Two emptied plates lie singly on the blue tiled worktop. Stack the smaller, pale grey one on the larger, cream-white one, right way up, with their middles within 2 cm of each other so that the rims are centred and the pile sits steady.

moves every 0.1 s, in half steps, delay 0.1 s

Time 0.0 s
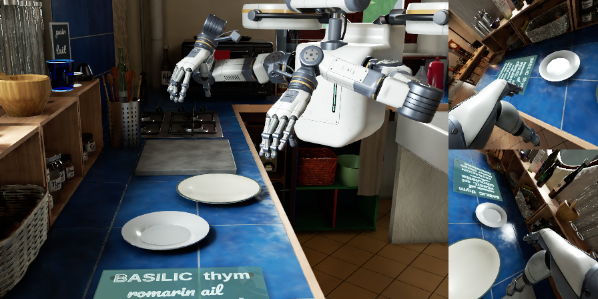C515 R479554599500600500433500426096t515488623i521606624m504606625r487607622l472604602e485545672 L533573524500600500567500574096t515512623i521394624m504394625r487393622l472396602e608543511

hold
Lm500502500
Li498500500m500519499r500511501l500502501
Li496500500m500544485r500542494l502524507
Li495500500m502554462r502563467l506554496
Lm502540457r503550448l507560468
Li498500500m502516470l505537455
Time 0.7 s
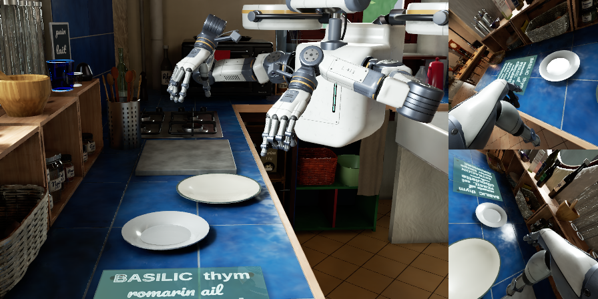C515 R479554599500600500433500426096t515488623i521606624m504606625r487607622l472604602e485545672 L533573524500600500567500574076t515512623i517395624m505448598r489451601l476439605e608543511

Ll501510466
Lm500501494l500500486
Lm500501496r500499495l500499494
Rm500498500 Lm500500497
Ri498500500m500481499r500489501l500498501 Lr500500498
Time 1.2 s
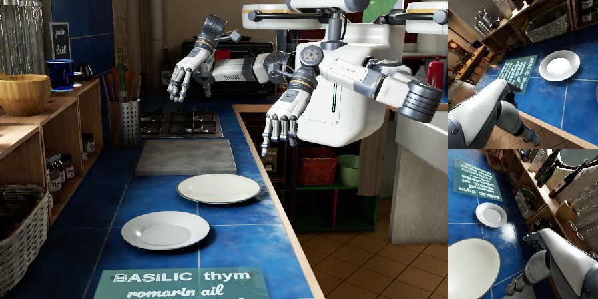C515 R479554599500600500433500426096t515488623i521606624m504606625r487607622l472604602e485545672 L533573524500600500567500574072t515512623i515394624m506457575r490460567l479461560e608543511

Ri496500500m500456485r500458494l502476507 Lr500500499
Ri495500500m502445462r502437467l506446496
Rm502460457r503451448l507440468
Ri498500500m502484470l505463455
Rm501496488l501490466
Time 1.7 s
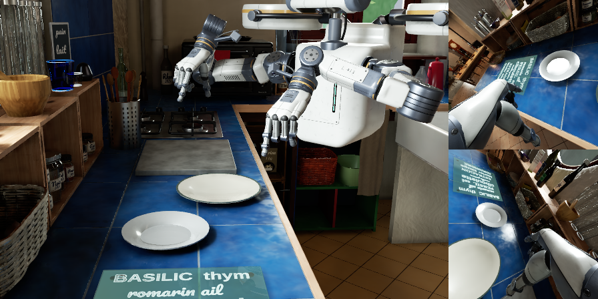C515 R479554599500600500433500426071t515488623i516604624m506544581r490540574l479538576e485545672 L533573524500600500567500574072t515512623i515394624m506456575r490460566l479461560e608543511

Rm500499494l500500486
Rm500500495r500500495l500501494
R500504500 L500504500
R500516500e500516500 L500516500e500516500
R500532500e500532500 L500532500e500532500
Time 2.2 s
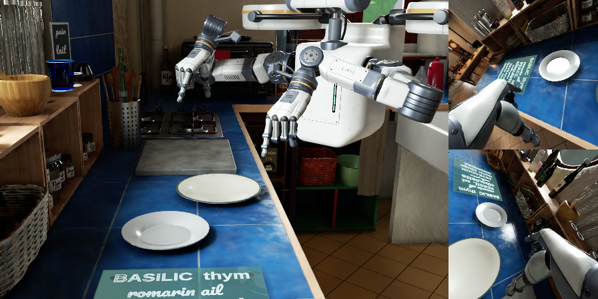C515 R479555599500600500433500426072t515488623i515606624m506544574r490540567l479539560e486544673 L533573524500600500567500574072t515512623i515394624m506456575r490460566l479461560e608543511

R500546500e503538505 L500544500e500542500
R500554500e506538511 L500552500e503548501
R500548500e504540507 L500548500e502546499
R500540500e500542500 L500540500e500540500
R500540500e499544498 L500540500e500542500
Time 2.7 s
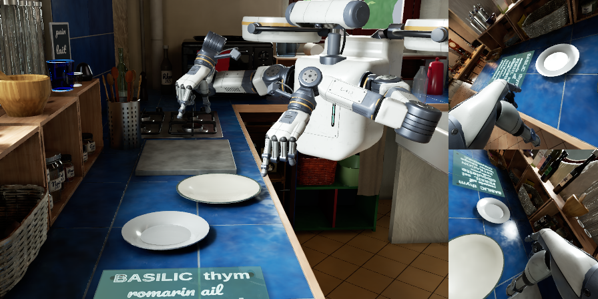C515 R479569599500600500433500426072t515488623i515606624m506544574r490540566l479539560e486557674 L533587524500600500567500574072t515512623i515394624m506456575r490460566l479461560e608556511

R500540500e500540500 L500540500e500540500
R500536500e499538498 L500536500e500536500
R500534500e499538498 L500534500e500536500
R500528500e498534496 L500530500e498532501
R500518500e493532488 L500518500e497522499
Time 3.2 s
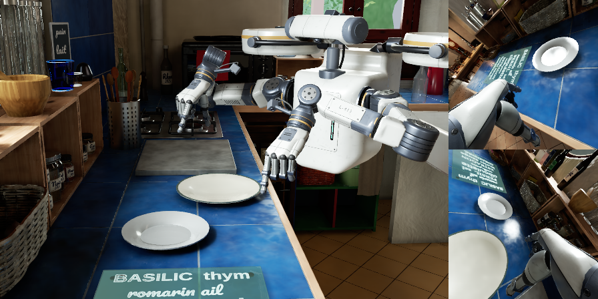C515 R479579599500600500433500426072t515488623i515606624m506544574r490540566l479539560e486567674 L533597524500600500567500574072t515512623i515394624m506456575r490460566l479461560e608567511

L500504500
hold
hold
hold
R498502496t500502501i500498501 L497502499t500498501i500502501
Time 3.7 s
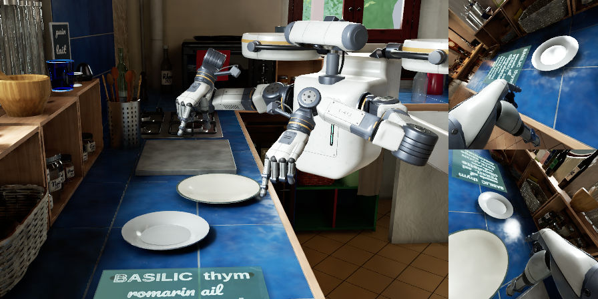C515 R479579599500600500433500426072t515488623i515606624m506544574r490540566l479539560e485570672 L533597524500600500567500574072t515512623i515394624m506456575r490460566l479461560e608568511

R496504493499500498500t500512501i500489501 L494504497501500502500t500488501i500511501
R491508487496500497500i500488501 L489506492504500503500t500488501i500512501
R487514480495502496500t500509502i500492501 L486506487505500504500t500491502i500508501
R483518473494502494500t500511501i500490502m500500499r500500499l500500499 L481508485506502506500t500489501i500510502m500500498r500500499l500500499
R480520467492502493500t500498499i500497500m500500501r500501500 L475510484507502508500t500503499i500503500m500500499r500499500
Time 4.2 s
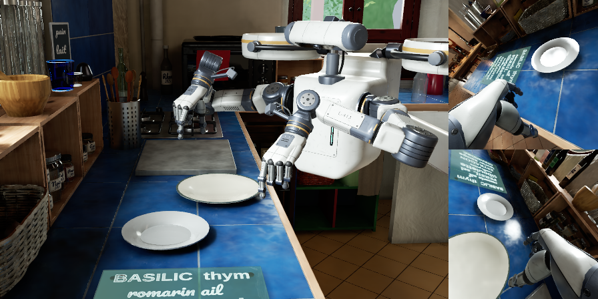C515 R477582595503600498432500426053t515500626i515593626m506544574r490540566l479539560e485571671 L531599523498600503567499574053t515500626i515407626m506456575r490460566l479461560e608569511

R477522462492500493500t500498498m500500501 L471512479507502508500t500502498
R474524460491502491500t500497499 L467512477509502509500t500503499m500500501
R469526455491502491500t500502499l501500501 L466514475510502510500t500499499l501500501
R468528454489502492500t500511501i500489501m500500499r500500499l501500500 L463514474510502510500t500491501i500510501r500500499l501500500
R468530449488502491500t501526499i501474498m500500497r500500497l500500498 L459514470511502512500t501476500i501525499m500500497r500500497l500499498
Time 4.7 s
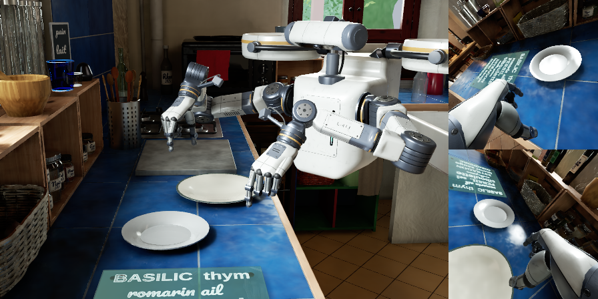C515 R469589582512599489431500427047t515504625i515588626m506544575r490541566l479539560e483579663 L521602516489599512569499572049t515498625i515412626m506456574r490459566l479461560e607573512

R467532447487502489500t500499500i500503500m500500499r500499500l500500501 L458516468511502512500t500499500i500498500m500501500r500501500l500500501
R465532444487504489500m500500501l500500501 L456518469511502512500m500500501l500500501
R463534445488504491500i499516500 L456518469511502512500t499512499
R463534445487502489500 L458516468511502512500
R465536444487502489500 L458516468511502512500
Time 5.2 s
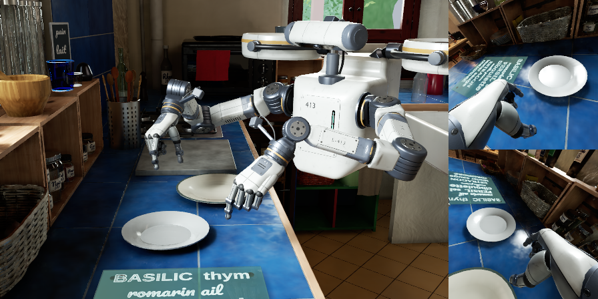C515 R460598566523595478430500429049t515503625i515590626m506544574r490540566l479539560e482586652 L508607507479595524571498570048t515496624i515410626m506456574r490460566l479461560e603577513

R466534446488504491500 L457516471511500512500
R464532447488504491500e504524452 L456514469510500515500e473506510
R468530449488502491500 L459514470509502513500
R471530450488502491500 L462514473510502510500
R471526454488504491500 L467514477510502510500
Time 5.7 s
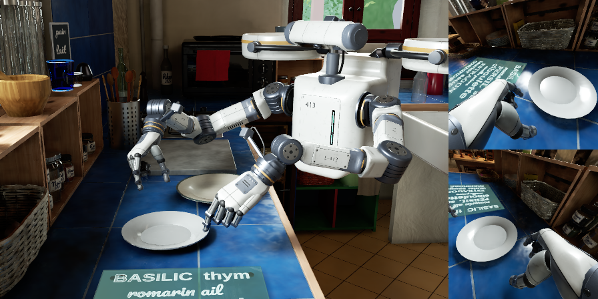C515 R452606552531590469429500430050t515503625i515591626m506544574r490540566l479539560e483590641 L498610500470589533572499569049t515497624i515410626m506456574r490460566l479461560e596579515

R473524458489504492500 L468512479507502510500
R476522463492502493500 L471510479507500510500
R478518467492502493500 L473510480507500508500
R482516471493502495500 L478510485506500506500
R486514478494502497500 L482506487505500504500
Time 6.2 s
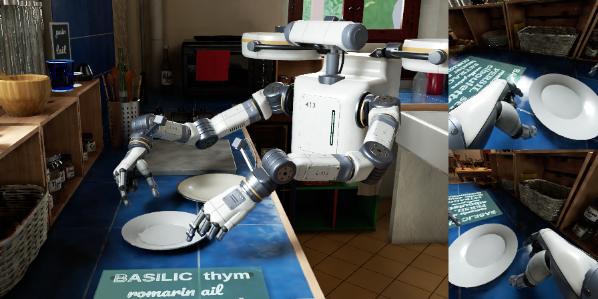C515 R446612541538584461427501431050t515503625i515591626m506544574r490540566l479539560e484591630 L489614494463584540573500568049t515497624i515410626m506456574r490460566l479461560e587581519

R491510484 L488504491502500504500
R494504489 L493502495501500502500
R497502495
R499502498499500498500
hold
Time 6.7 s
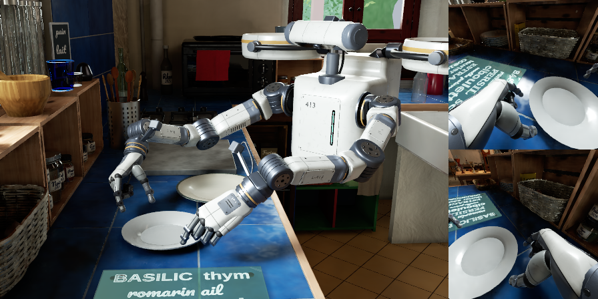C515 R444614538539582459427500432050t515503625i515591626m506544574r490540566l479539560e485590625 L487614493462582542574500568049t515497624i515410626m506456574r490460566l479461560e582580521

hold
L500502500
R500502500 L498506501501500502500
R501506497 L496508502
R502508495 L496508502
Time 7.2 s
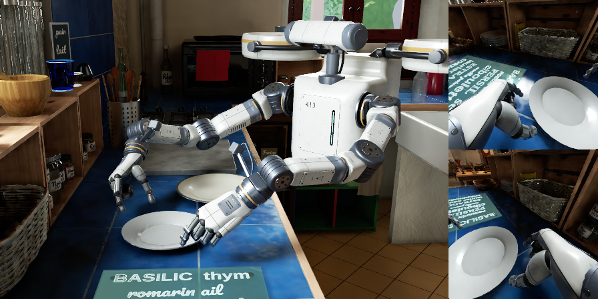C515 R444615538539582458427500432050t515503625i515591626m506544574r490540566l479539560e485591625 L487615493461582542573500568049t515497624i515410626m506456574r490460566l479461560e582581521

R503510496 L496510502
R504510498 L496512502
R504510498 L497510504
R501510497 L497510504
R501510497 L498510501
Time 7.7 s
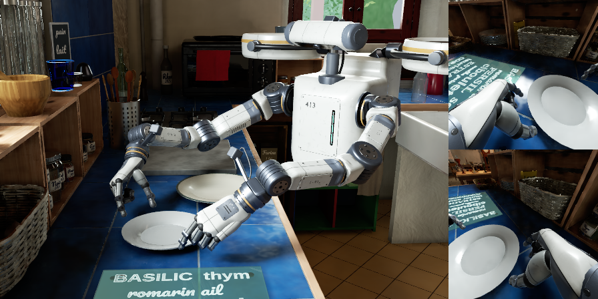C515 R445618537539582458427500432050t515503625i515591626m506544574r490540566l479539560e486592625 L486618494461582542573500568049t515497624i515410626m506456574r490460566l479461560e581582522

R504510498 L498512501
R504510498 L497510504
R503510496 L497510504
R503510496 L497510504
R503510496 L495510503
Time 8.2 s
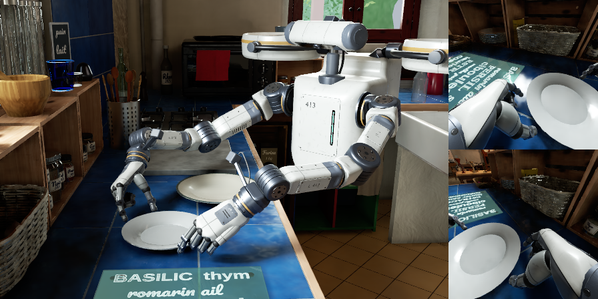C515 R446620536539582458427500432050t515503625i515591626m506544574r490540566l479539560e486592624 L485621494461582542573500568049t515497624i515410626m506456574r490460566l479461560e581583523

R504510495 L496510505
R504508495 L496508505
R504504495 L497504504
R504502495 L497500504
L497500504
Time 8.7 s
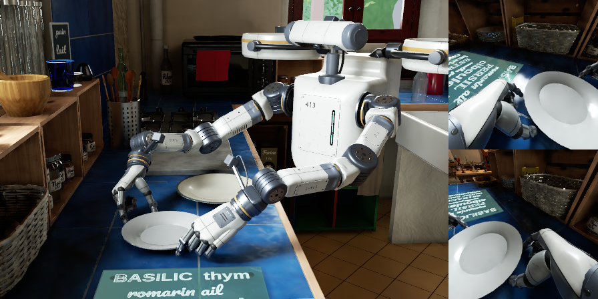C515 R447622535539582458427500432050t515503625i515591626m506544574r490540566l479539560e487593624 L484622495461582542574500568049t515497624i515410626m506456574r490460566l479461560e580584524

hold
hold
R499500498
R501500497 L498500501
R503500496 L496500502
R503500496 L497500504
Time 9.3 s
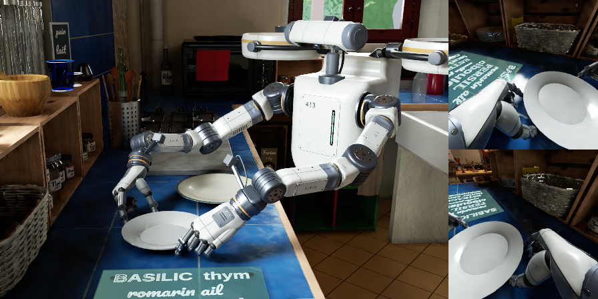C515 R447622534539582458427500432050t515503625i515591626m506544574r490540566l479539560e487594624 L484623496461582542573500568049t515497624i515410626m506456574r490460566l479461560e579584524

R503500496 L497500504
R503500496 L497500504
R504500495 L496500505
R504500495
R503500496t501502500i500498500 L497500504
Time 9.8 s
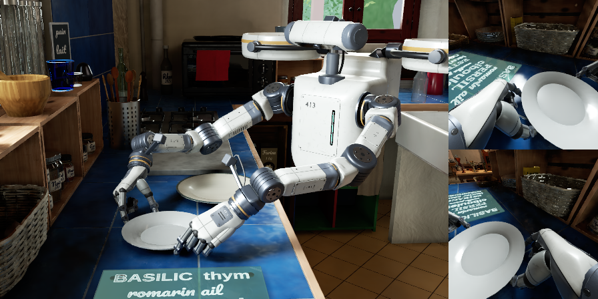C515 R448622533539582458427500432050t514502625i515591626m506544574r490540566l479539560e487594623 L483623497461582542573500568049t515497624i515410626m506456574r490460566l479461560e579584524

R503500496t502508500i501492500m500500498r500501498l500500498 Li500499500
Rt502515500i501485500m500500497r500500497 L497500504t501500500
R503498496i501488500m500500497r500500497l501500497 L497500504
R503498496t502506500i501496500m500500497r500500497 Lt502500500
Rt501498500i500503500m500500497r500500497l501501497 L497498504i500500499
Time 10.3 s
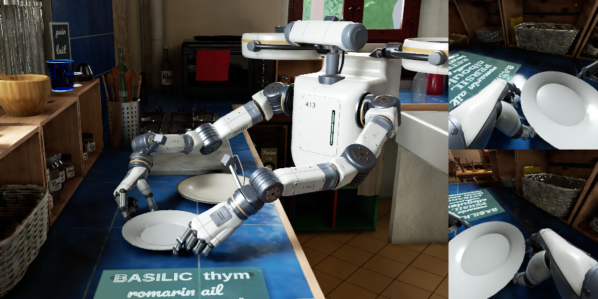C515 R448623533539582458427500432035t514512625i515580626m506544572r490540563l479539557e487594623 L483623497461582542573500568050t514497624i515409626m506456574r490460566l479461560e579584524

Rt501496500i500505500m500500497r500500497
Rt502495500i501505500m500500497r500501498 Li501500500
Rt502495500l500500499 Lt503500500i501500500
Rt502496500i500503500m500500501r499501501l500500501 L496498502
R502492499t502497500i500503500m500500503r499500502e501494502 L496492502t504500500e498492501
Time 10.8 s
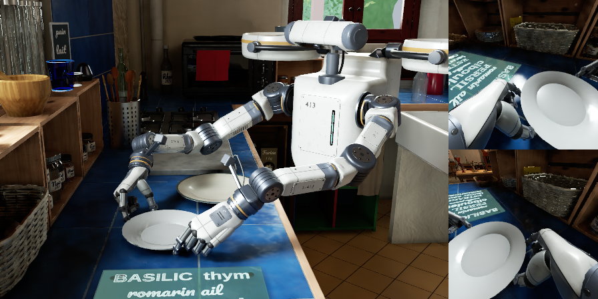C515 R448623533539582458427500432043t513507624i515587625m506544567r490541560l479540554e487594623 L482623497461582542573500568050t514497624i515409625m506456574r490460566l479461560e579584525

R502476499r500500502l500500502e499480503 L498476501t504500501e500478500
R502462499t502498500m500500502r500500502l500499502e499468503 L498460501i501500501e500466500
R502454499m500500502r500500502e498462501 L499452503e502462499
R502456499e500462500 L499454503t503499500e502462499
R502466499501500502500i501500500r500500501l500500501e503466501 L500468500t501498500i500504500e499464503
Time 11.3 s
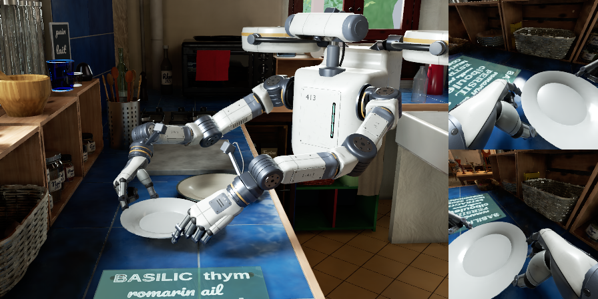C515 R448614533539582458427500432047t514505624i514589625m506544571r490541563l479539557e487587623 L482614497461582542574500568051t515498625i515409626m506456574r490460566l479461560e579578524

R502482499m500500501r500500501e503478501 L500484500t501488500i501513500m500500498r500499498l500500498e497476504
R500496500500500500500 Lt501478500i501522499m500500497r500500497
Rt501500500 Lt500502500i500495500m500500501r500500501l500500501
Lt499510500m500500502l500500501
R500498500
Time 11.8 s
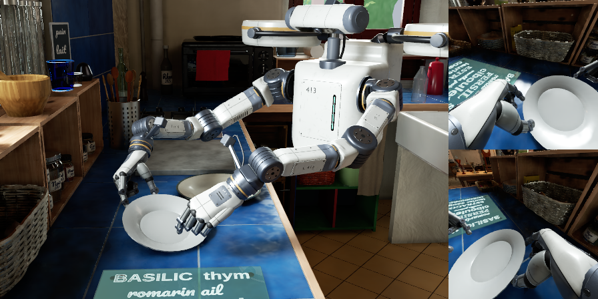C515 R448611533539582458427500432047t514504624i515590625m506544572r490540564l478539558e487583623 L482611498461582542574500568037t516489625i515418626m506456574r490460565l479461559e579573525

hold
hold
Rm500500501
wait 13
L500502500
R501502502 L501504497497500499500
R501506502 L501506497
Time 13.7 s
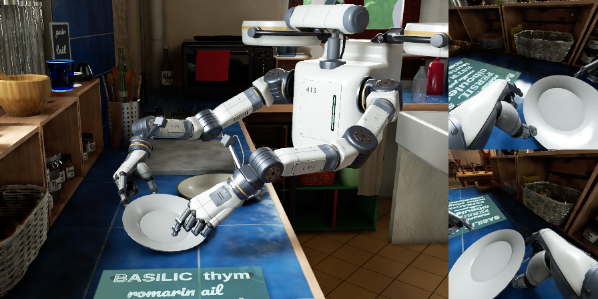C515 R448611533539582458427500432047t514504624i515590625m506544573r490540564l478539558e487583623 L482612497461582542573500568050t515497625i515409626m506456575r490460566l478461559e579573525

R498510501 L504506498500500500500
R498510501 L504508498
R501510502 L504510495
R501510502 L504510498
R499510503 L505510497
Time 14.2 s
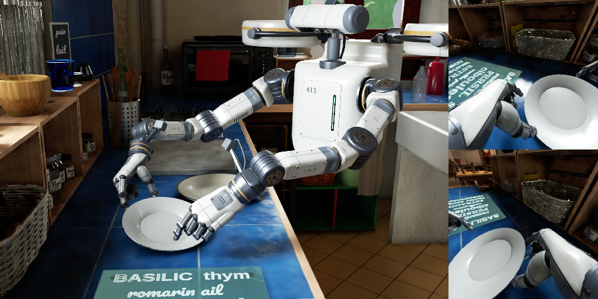C515 R448614533539582458427500432047t514504624i515590625m506544573r490540564l478539558e487583623 L483614496461582542573500568050t515497625i515409626m506456575r490460566l478461559e579574525

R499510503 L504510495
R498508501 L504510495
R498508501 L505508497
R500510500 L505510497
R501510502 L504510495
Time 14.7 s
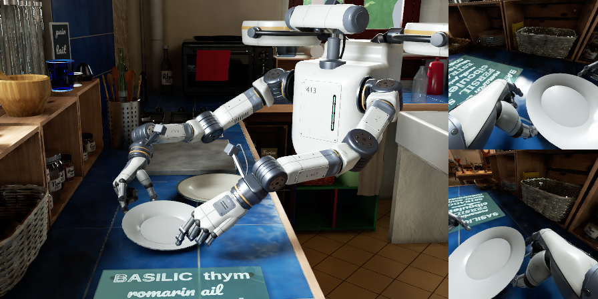C515 R448616534539582458427500432047t514504624i515590625m506544573r490540564l478539558e488584624 L484616496461582542573500568050t515497625i515409626m506456575r490460566l478461559e579575525

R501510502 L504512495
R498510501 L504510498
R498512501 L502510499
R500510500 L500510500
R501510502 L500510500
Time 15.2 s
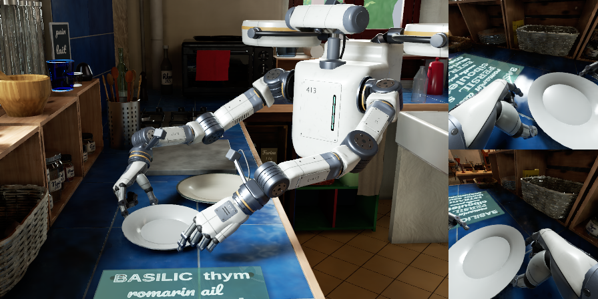C515 R448619534539582458427500432047t514504624i515590625m506544573r490540564l478539558e488585624 L485619495461582542573500568050t515497625i515409626m506456575r490460566l478461559e579576525

R501510502 L500510500
R499512503 L499510498
R499510503 L501510497
R501508502 L502508499
L501508502
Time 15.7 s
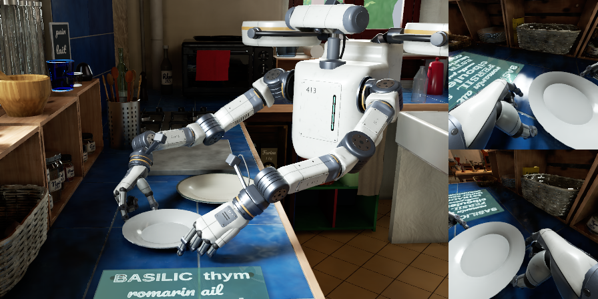C515 R448623535539582458427500432047t514504624i515590625m506544573r490540564l478539558e489586624 L485622495461582542573500568050t515497625i515409626m506456575r490460566l478461559e578577527

R500502500
L500502500
R500500500t501499500i499501500m500500501r500500502l501500502
hold
Rt502498500i500501500
Li506500500m500508499r500506500l502504500
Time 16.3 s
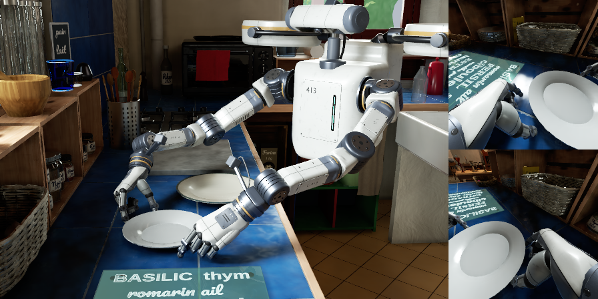C515 R448623535539582458427500432049t514503624i515590625m506544574r490540566l479539560e489586624 L485623495461582542573500568050t515497625i515409626m506456575r490460566l478461559e578577527

hold
Lm500507500r500506500l502504501
Lm500503502
Lr500501500
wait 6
R501502502 L499500503
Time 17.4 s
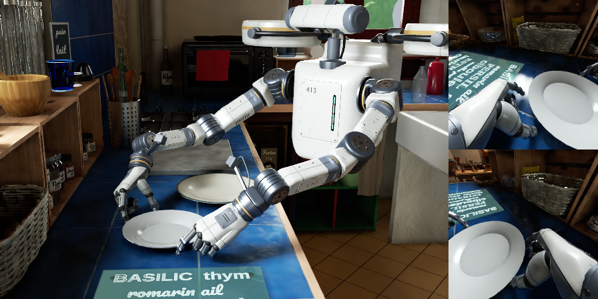C515 R448623535539582458427500432050t515503624i515591625m506544574r490541566l479539560e489586624 L485623495461582542573500568045t515497625i521409626m506465576r491467567l480466560e578577527

R501502502499502498500t502500501 L496500505502498499500
R501500502501504497500 L495502507
R501500502503504496500t500501500 L494500510501496497500
R502502504 L496500509503496496500
R500502504502504499500 L496502509504496498500
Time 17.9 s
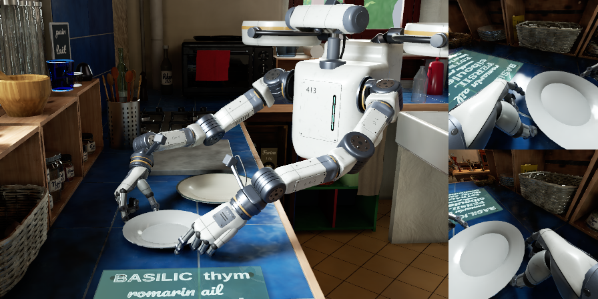C515 R448623535539582458425502434049t515503625i515591625m506544574r490541566l479539560e489587624 L484623497461582542572499570045t515497625i521409626m506465576r491467567l480466560e578577527

R497502504502504499500 L494502510502496499500
R499500503501504497500 L496502509
L498502505502498499500
hold
R498502501
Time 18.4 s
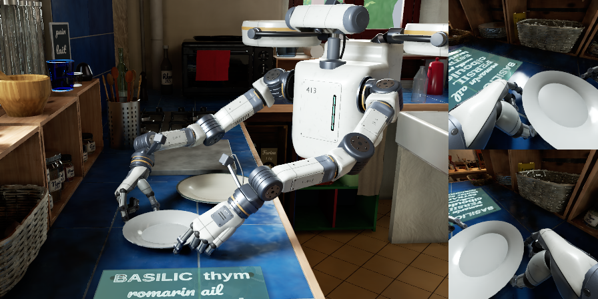C515 R448623536539582458423503436049t515503624i515591625m506544574r490541566l479539560e489587625 L483624499461582542570496571045t515497625i521409626m506465576r491467567l480466560e578578527

hold
Ri499500500
Rt500498500i509500500m500493499r500494499l502496500
hold
Ri509499500m500494500r500494500l502496500
Ri500500499m500496502r500497501
